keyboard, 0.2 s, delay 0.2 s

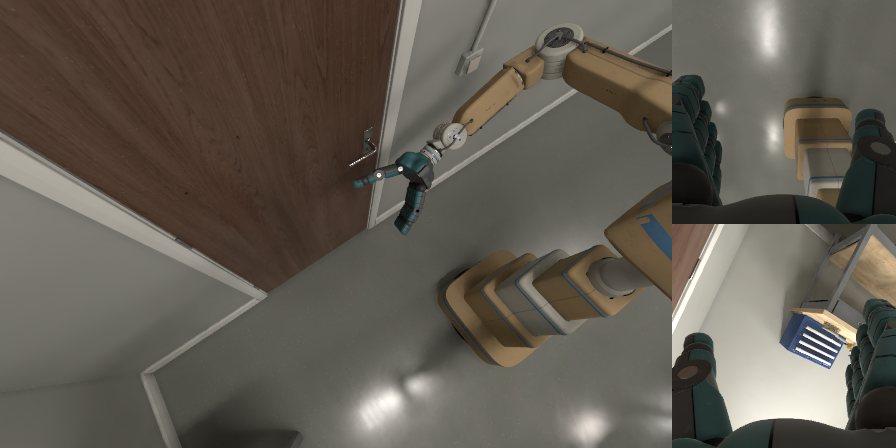R 105 813 390, -70 40 -59, 71 45 -55, 156, tips 0 -96 181, 43 93 184, 14 93 184, -14 93 184, -43 93 184. L 453 939 -363, 0 100 0, -56 0 83, 156, tips 0 97 180, 43 -93 183, 14 -93 183, -14 -93 183, -43 -93 183. Camera 1934, -4 93 37, 100 4 0

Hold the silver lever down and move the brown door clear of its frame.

R> d3 f24 w41 i6 e7 j5
